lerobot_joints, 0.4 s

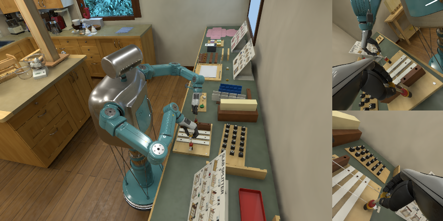R joints 71 23 -80 120 32 -106 93, 441 -57 1017, 4 1 -100, 99 -15 4, 16, tips 15 30 124, 20 61 125, 4 62 124. L joints 68 52 -66 104 99 -67 -45, 440 169 1018, 4 0 -100, -2 100 0, 16, tips 15 -30 124, 21 -60 124, 4 -62 125. Torso joints 372. Base. Camera 559 -869 1893, -24 74 -63, 97 23 -9
{"right_j1.pos": 71.5, "right_j2.pos": 23.2, "right_j3.pos": -79.6, "right_j4.pos": 120.3, "right_j5.pos": 31.7, "right_j6.pos": -105.6, "right_j7.pos": 92.5, "right_grip.pos": 17, "right_thumb_x.pos": 14.9, "right_thumb_y.pos": 30.4, "right_thumb_z.pos": 124.0, "right_index_x.pos": 20.4, "right_index_y.pos": 60.5, "right_index_z.pos": 124.6, "right_middle_x.pos": 3.9, "right_middle_y.pos": 62.4, "right_middle_z.pos": 124.1, "left_j1.pos": 68.4, "left_j2.pos": 51.9, "left_j3.pos": -66.3, "left_j4.pos": 104.2, "left_j5.pos": 98.8, "left_j6.pos": -67.2, "left_j7.pos": -44.8, "left_grip.pos": 17, "left_thumb_x.pos": 15.0, "left_thumb_y.pos": -29.9, "left_thumb_z.pos": 124.5, "left_index_x.pos": 20.6, "left_index_y.pos": -60.0, "left_index_z.pos": 124.3, "left_middle_x.pos": 4.1, "left_middle_y.pos": -61.9, "left_middle_z.pos": 125.1, "t1.pos": 371.6, "forward.pos": 0.0, "left.pos": 0.0, "turn_left.pos": 0.0}

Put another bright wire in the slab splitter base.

{"right_j1.pos": 69.6, "right_j2.pos": 23.7, "right_j3.pos": -81.2, "right_j4.pos": 119.4, "right_j5.pos": 29.1, "right_j6.pos": -103.5, "right_j7.pos": 92.7, "right_grip.pos": 1, "right_thumb_x.pos": 14.7, "right_thumb_y.pos": 48.6, "right_thumb_z.pos": 118.0, "right_index_x.pos": 20.7, "right_index_y.pos": 49.7, "right_index_z.pos": 121.5, "right_middle_x.pos": 4.5, "right_middle_y.pos": 54.7, "right_middle_z.pos": 121.1, "left_j1.pos": 66.7, "left_j2.pos": 51.6, "left_j3.pos": -66.7, "left_j4.pos": 103.3, "left_j5.pos": 97.8, "left_j6.pos": -65.8, "left_j7.pos": -46.3, "left_grip.pos": 1, "left_thumb_x.pos": 14.0, "left_thumb_y.pos": -43.0, "left_thumb_z.pos": 121.5, "left_index_x.pos": 20.4, "left_index_y.pos": -55.0, "left_index_z.pos": 123.3, "left_middle_x.pos": 5.1, "left_middle_y.pos": -53.9, "left_middle_z.pos": 122.1, "t1.pos": 371.8, "forward.pos": 0.0, "left.pos": 0.0, "turn_left.pos": 0.0}
